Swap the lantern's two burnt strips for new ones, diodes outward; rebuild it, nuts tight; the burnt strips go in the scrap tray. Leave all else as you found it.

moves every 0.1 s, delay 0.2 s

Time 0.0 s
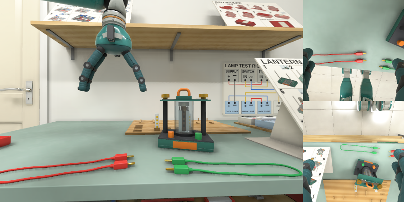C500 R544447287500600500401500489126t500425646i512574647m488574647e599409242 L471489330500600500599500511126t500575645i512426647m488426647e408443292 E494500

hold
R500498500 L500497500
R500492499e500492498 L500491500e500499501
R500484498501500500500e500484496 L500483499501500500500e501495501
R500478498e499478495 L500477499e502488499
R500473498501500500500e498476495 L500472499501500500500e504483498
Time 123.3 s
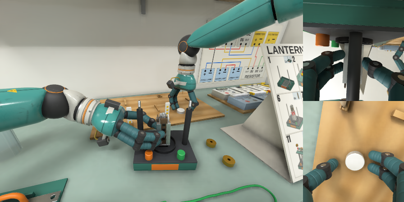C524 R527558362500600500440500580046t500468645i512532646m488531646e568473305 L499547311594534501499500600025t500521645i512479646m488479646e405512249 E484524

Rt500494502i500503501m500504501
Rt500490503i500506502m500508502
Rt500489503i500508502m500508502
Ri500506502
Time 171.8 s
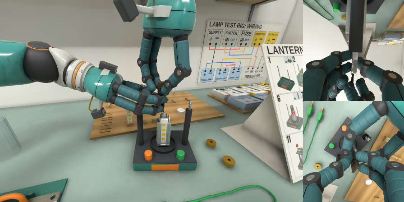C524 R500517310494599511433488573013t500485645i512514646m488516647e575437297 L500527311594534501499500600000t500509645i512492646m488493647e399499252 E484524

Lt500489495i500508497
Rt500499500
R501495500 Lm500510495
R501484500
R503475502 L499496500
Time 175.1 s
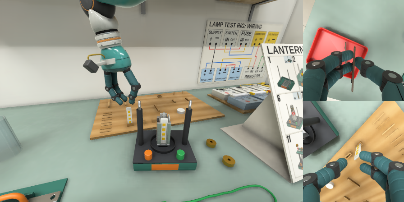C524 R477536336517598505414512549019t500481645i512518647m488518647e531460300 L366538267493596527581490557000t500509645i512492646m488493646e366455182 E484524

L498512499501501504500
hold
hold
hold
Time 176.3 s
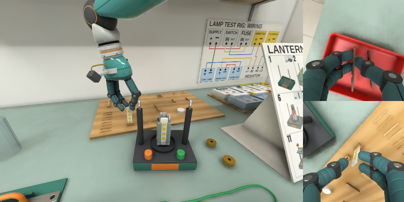C524 R477542337517598505414512550016t500483645i512516646m488516647e530463300 L359556265482594529585500552000t500509645i512492646m488493646e365461185 E484524

R500499501i500501500m500501500 Lt500501500i500498500m500497501
Lt500503500i500496500m500496501
Lt500504500i500496500m500494501
Lt500506500i500495500m500490501
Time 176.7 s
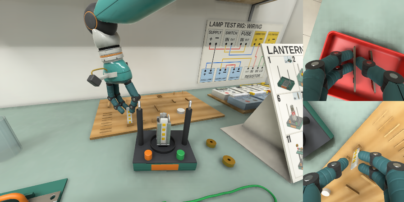C524 R477544337517598505414512550015t500483646i512516647m488515646e529465300 L359558265482594529585501552002t500511646i512491647m488493646e364462186 E484524

Lt500504500i500496500m500488501
Lt500502500m500488502
Lm500490502
Rt500505500i500496500m500496500 Lt500501500i500498500m500491502
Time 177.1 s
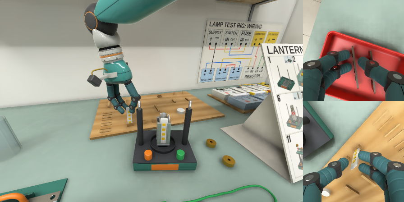C524 R477544337517598505414512550015t500483646i512516647m488516647e529465300 L359558265482594529585500552012t500516646i512486647m488489645e364462186 E484524

Rt500506500i500495500m500495500 Lm500492502
Rt500506500i500495500m500495500
Rt500506500i500495500m500495500
Rt500506500i500495500m500495500
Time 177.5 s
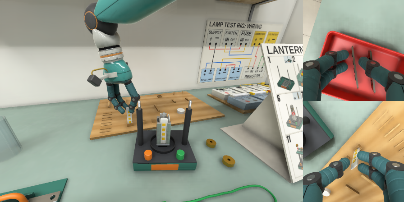C524 R477544337517598505414512550008t500488646i512512647m488513647e529465300 L359558265482594529585500552017t500517646i512484647m488482646e364462186 E484524

Ri500495500m500495500 Lm500495502
R500499500i500495500m500495500
R500495500t500504498i500497499m500497499 L499500500m500496503
R499490500t500508496i500496497m500495497 L499499500
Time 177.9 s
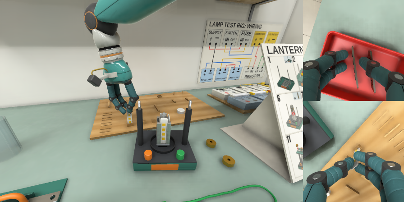C524 R477544337517598505414512550000t500493646i512508647m488508647e529464300 L359558265482594529585501552018t500518646i512483647m488482646e364462186 E484524

R499484500t500510495i500495497m500494497 L499491500
R499481500m500494497 L499482499t500504500i500496500m500493501
R500479500m500493497 L500476500m500498499
R500480500 L500476500t500504500i500496500m500501498
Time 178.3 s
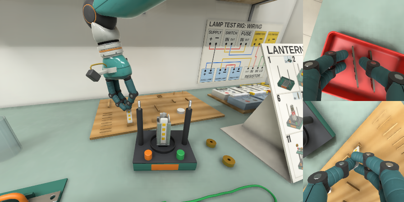C524 R477540337517598505414512550000t500496645i512504645m488507646e530462300 L359557265482594529585501552019t500518646i512483647m488479648e365461185 E484524

R500488500 L500477500
Rm500492497 L500481500
R500500500 L500489500
hold
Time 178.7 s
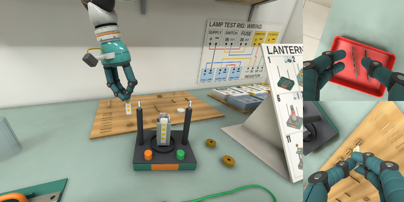C524 R476532337517598505414512550000t500496645i512504645m488507646e531458300 L359546265482594529585501552026t500522646i512479647m488478647e366455182 E484524

hold
hold
R502489498500505501500 L503488501500499499500t500508500i500492500m500492500
R505478494501511501500 L509477504499498496500t500512500i500488500m500488500
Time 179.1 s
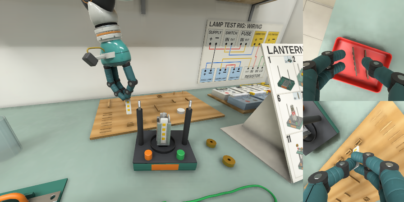C524 R477532337517598505414512550000t500496645i512504645m488507647e531458300 L359544265482594529585500552026t500522646i512479647m488479647e366455181 E484524

R511474488501523502500e516476500 L526479511499495489500
R517479482501535502500e522476501 L542491517498492482500m500494500
R519480481501541502500e526477501 L553498521496489478500
R519481480500542501500e526479500 L559500524495488476500
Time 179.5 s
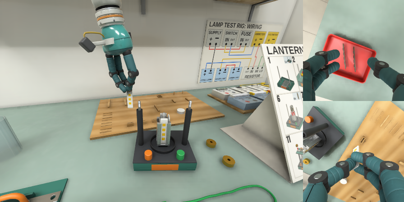C524 R480524333515599502429510570000t500496645i512504645m488507647e535452300 L367537268491596528582491557048t500533646i512468647m488468647e366454182 E484524

R519479480500543500500e525478498 L561500526494488475500
R519479479500543499500e525478496 L561500526493488475500
R518480479500542499500e524479495 L560500525492488476500
R518480480500542498500e523479493 L560500525491488476500
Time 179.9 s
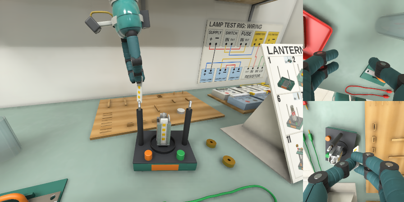C524 R488515324513599494484508598000t500496645i512504645m488507647e547442300 L393537278521596521563471572050t500534646i512467647m488467647e365461194 E484524

R518485481499541497500e521482493 L560501524490488476500
R517492482499539497500e519486494 L560501524489489477500
R513506486499529497500e513494497 L561501525488490477500
R508517492499518498500 L561500525487491477500
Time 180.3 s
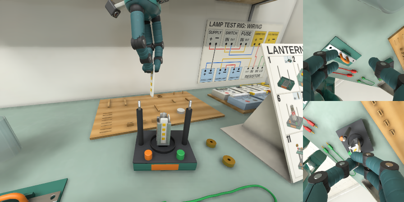C524 R496508315510599487544507590000t500496645i512504645m488507647e557433297 L420536289551585514537464586050t500534646i512467647m488467647e366471209 E484524

R503522497499509499500 L560502524486491477500
R501520500 L559503523485492478500e522530534
R500512500 L560502523485492478500e527531534
L560502523485493478500e531533531
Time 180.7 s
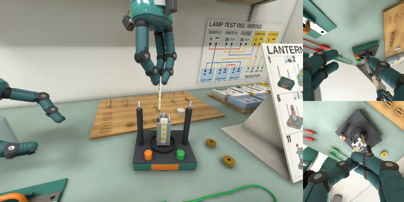C524 R499515312509598484564507576000t500496645i512504645m488507647e561433297 L447536299575566507514474596050t500534646i512467647m488467647e373484226 E484524

L558505520485495480500e535535529
L552507518487496483500e535532525
R500500500 L539511512492497489500
Rt500506497i500496498m500492496 L526514505497499496500
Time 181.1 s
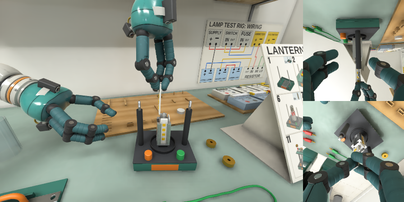C524 R499517312509598484564507577000t500496645i512504645m488507647e560434298 L473537309591541502501495600050t500534646i512467647m488467647e386498240 E484524

L512509501
L504503500500500500500
hold
hold
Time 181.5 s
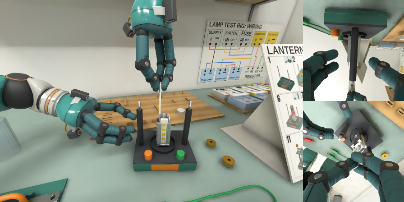C524 R499517312509598484564507577000t500496645i512504645m488506646e560434298 L483541311594534501499500600050t500534646i512467647m488467647e395505245 E484524

L508503501
L516506501
L520507500
L520506500
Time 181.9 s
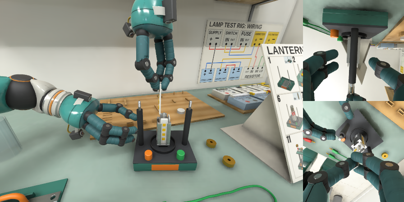C524 R499517312509598484564507577000t500496645i512504645m488506646e560434298 L485542311594534501499500600050t500534646i512467647m488467647e396505246 E484524

L520506501
L520506501
L519506501
L517506501500501500500
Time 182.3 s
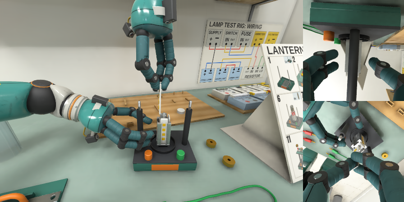C524 R499517312509598484564507577000t500496645i512504645m488506646e560434298 L493545312594534501499500600050t500534646i512467647m488467647e400508248 E484524

L510504500
hold
hold
Lt500495500i500504500m500504500
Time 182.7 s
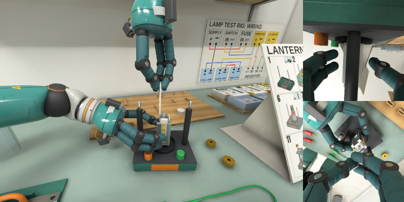C524 R499517312509598484564507577000t500496645i512504645m488506646e560434298 L499547312594534500500500600050t500534646i512467647m488467647e405509251 E484524

Li500505500m500505500
Lt500495500i500505500m500505500
Lt500494500i500505500m500505500
Lt500494500i500505500m500505500
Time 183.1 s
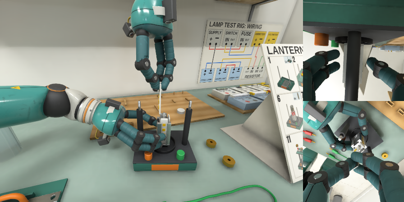C524 R499517312509598484564507577000t500496645i512504645m488506646e560434298 L499547312594534500500500600043t500530646i512470647m488471647e405509251 E484524

Lt500494500i500505500m500505500
Lt500494500i500505500m500505500
Lt500494500i500505500m500505500
Lt500499500i500505500m500505500
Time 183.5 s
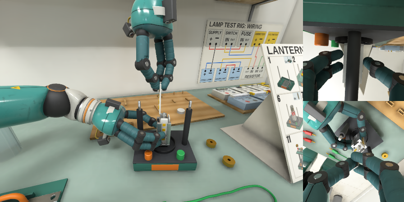C524 R499517312509598484564507577000t500496645i512504645m488506646e560434298 L499547312594534500500500600031t500524646i512476647m488476647e405509250 E484524

Lt500496498i500503499m500503499
Lt500491497i500506498m500506498
Lt500485495i500509497m500509497
Lt500486495m500510497
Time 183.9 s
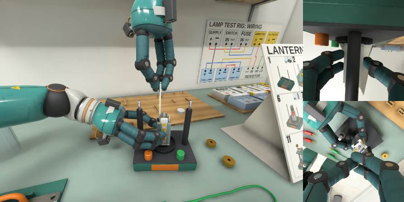C524 R499517312509598484564507577000t500496645i512504645m488506646e560434298 L499547312594534500500500600028t500523646i512478647m488478647e405509251 E484524

Lt500486495i500511497m500511497
hold
hold
R499504500
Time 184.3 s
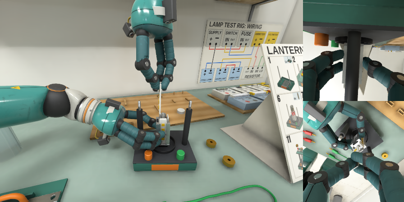C524 R499517312509598484564507577000t500496645i512504645m488506646e560434298 L499547312594534500500500600025t500521645i512478647m488479647e405509251 E484524

R497508500
R498509500
R499508500
hold
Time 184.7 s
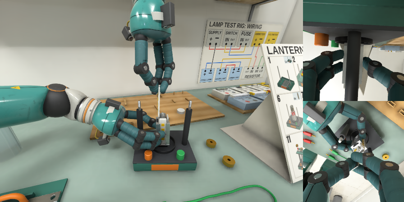C524 R498519312509598484564507577000t500496645i512504645m488506646e559435298 L499547312594534500500500600025t500521645i512478647m488479647e405509251 E484524

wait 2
R500500500
R500501500500501500500m500491496
R500502500
R500503500
